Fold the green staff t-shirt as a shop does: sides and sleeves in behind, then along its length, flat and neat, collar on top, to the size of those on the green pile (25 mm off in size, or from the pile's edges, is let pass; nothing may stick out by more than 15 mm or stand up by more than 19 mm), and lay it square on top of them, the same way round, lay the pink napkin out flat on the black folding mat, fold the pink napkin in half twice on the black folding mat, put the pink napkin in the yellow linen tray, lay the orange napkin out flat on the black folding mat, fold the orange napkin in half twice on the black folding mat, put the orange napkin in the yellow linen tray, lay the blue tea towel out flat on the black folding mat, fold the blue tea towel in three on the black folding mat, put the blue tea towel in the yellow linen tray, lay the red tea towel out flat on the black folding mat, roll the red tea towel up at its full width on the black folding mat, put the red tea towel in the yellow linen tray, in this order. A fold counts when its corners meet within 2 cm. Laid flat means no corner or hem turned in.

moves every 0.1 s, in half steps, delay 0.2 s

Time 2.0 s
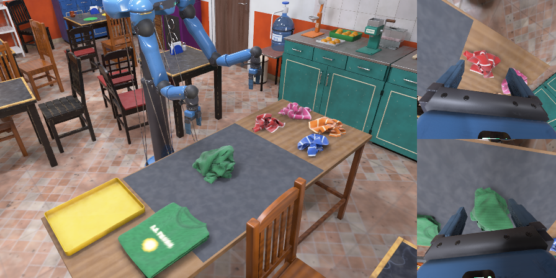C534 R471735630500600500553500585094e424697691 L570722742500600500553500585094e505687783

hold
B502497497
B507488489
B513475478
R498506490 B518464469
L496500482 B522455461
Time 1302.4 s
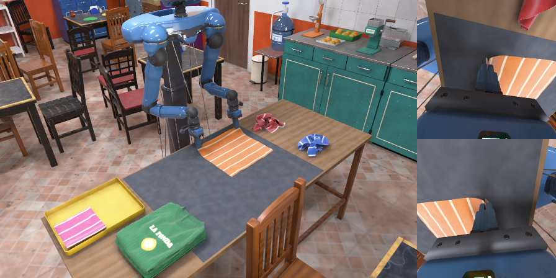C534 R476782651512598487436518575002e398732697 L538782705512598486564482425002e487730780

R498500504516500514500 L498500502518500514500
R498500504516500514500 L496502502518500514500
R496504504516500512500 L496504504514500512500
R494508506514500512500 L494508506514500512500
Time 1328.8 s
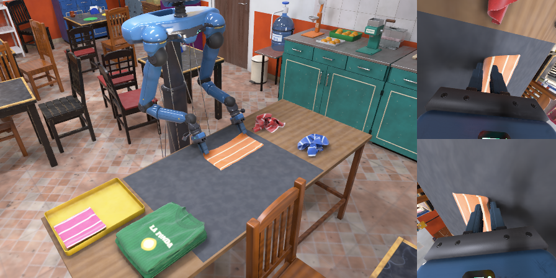C534 R486786639538581455448559562020e391729698 L549786694538581456553441438021e484728786

R484498518 L486498520
R484496518 L484494520
R484492520 L484490520
R486488518 L486488518
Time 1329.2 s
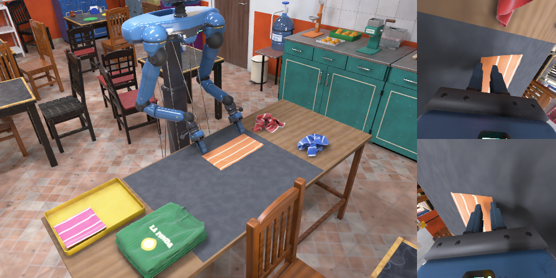C534 R483785643538581455448559561020e387727698 L546786698538581456553441438021e482725790

R488486514 L488486514
R492490508 L492490508
hold
hold
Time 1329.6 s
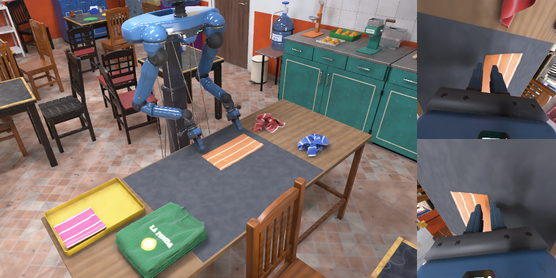C534 R480783647538581455448559561020e382725696 L543783701538581456552441438021e480722795

R500500500 L500500500
hold
R506498502506500504513 L500492502500500500503
R516494502514500512500 L500480502
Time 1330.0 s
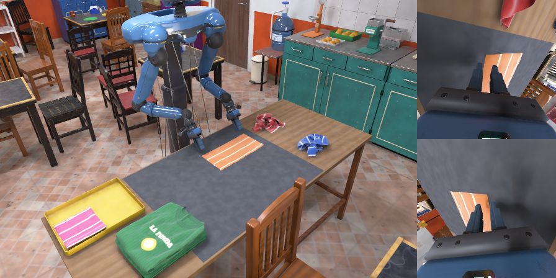C534 R480783647538581455448559561020e381725696 L543783701538581456553441438021e480722795

R534488501520500518526 L500464502500500500506
R552484499524500520500 L500450502
R564484499524500520540 L502450502500500500504
R566486497524500520500 L502462502
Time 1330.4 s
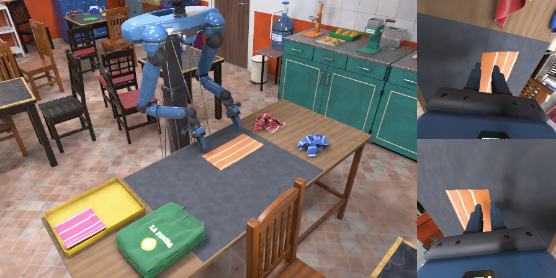C534 R485781647530589465443546567027e389729695 L543777702538581455552441438027e479722796

R568494495522500520523 L500476502
R574502493520500518500
R578510491520500516511
R580514489520500516500 L500500500
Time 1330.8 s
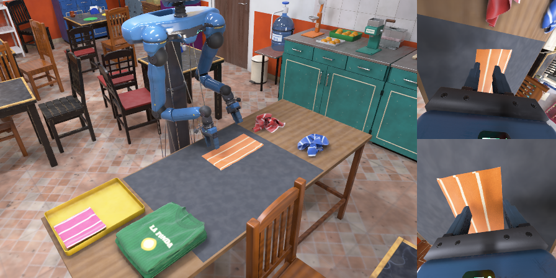C534 R500779646516597481437525574072e414735687 L543769702538581456552441438031e478721797

R572516489518500514511
R554518491518500514500
R532520495514500512500
R514520498
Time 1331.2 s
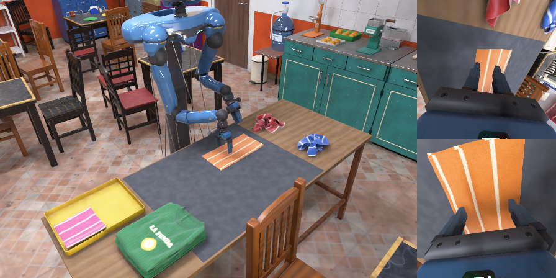C534 R516783644504600495435506576094e438735678 L543769702538581456552441438031e478721797

R502522500
R500522502
R500520500
R502516500
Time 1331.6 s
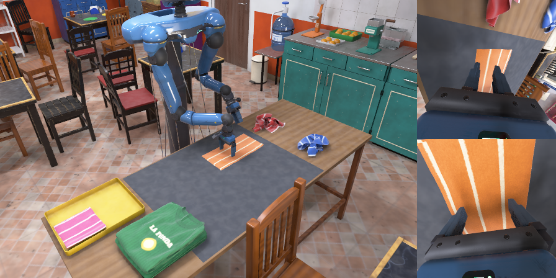C534 R519788643500600500435500576094e445733674 L543769702538581456552441438031e478721797

R502510500
hold
R496500502500508500500
R492500506500522500500
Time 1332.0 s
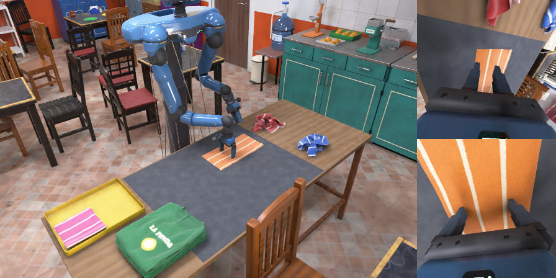C534 R520791643500600500435500576094e445733674 L543769702538581456552441438031e478721797

R488500512500532500500
R486500516500534500500
R484500518500534500500
R484500518500534500500
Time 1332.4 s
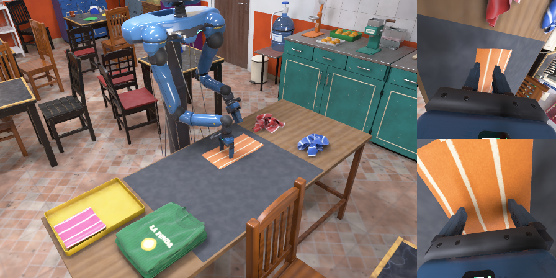C534 R518791645500600500450500586094e444733675 L543769702538581456552441438031e478721797

R486500518500534500500
R486500516500534500500
R488500516500534500500
R488500518500534500500
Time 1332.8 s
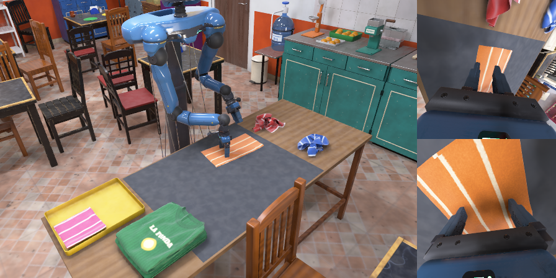C534 R514791649500600500474501597094e440734677 L543769702538581456552441438031e478721797

R488500518500532500500
R490498518500532500500
R490498518500534500500
R492500516500534500500
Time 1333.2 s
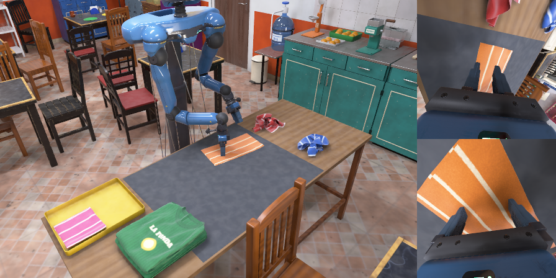C534 R512791653500600499499501600094e436735679 L543769702538581456552441438031e478721797

R492500516502534500500
R492498516502534500500
R494500518500532500500
R496502518500532500500
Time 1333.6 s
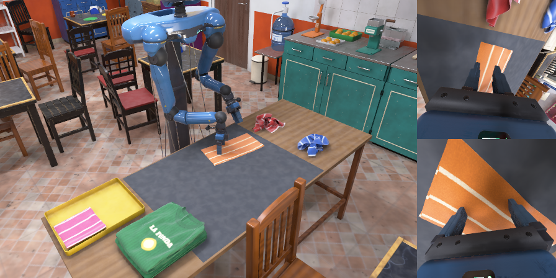C534 R510790656500600500526500597094e434735680 L543769702538581456552441438031e478721797

R496500518500534500500
R496500516500534500500
R496500512500526500500
hold
